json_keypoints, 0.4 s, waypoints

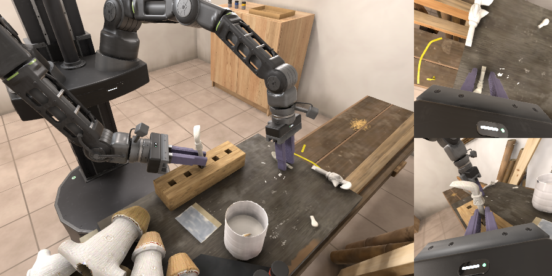R 604 124 782, 48 82 -30, 86 -51 1, 13. L 725 357 715, 26 2 -97, 7 -100 0, 32. Camera 1019 -181 1249, -62 49 -61, 63 78 -1
{"right": {"points": [546.3, 25.9, 817.9, 590.2, 132.8, 781.7, 618.6, 116.2, 782.0]}, "left": {"points": [694.1, 355.1, 830.6, 727.2, 331.6, 714.7, 723.4, 383.2, 714.7]}}

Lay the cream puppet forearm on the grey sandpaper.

{"right": {"points": [545.5, 27.0, 809.9, 591.5, 131.6, 770.7, 614.8, 117.9, 770.9]}, "left": {"points": [694.6, 354.4, 826.6, 726.5, 346.0, 710.8, 724.9, 367.5, 710.7]}}
